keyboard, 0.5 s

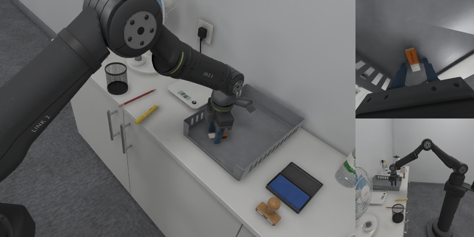R 172 660 629, 0 100 0, 23 0 -97, 44. Camera 679, 5 69 73, 100 -7 0

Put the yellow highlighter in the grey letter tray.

> a11 r63 w4 i2 q5 l1 z4
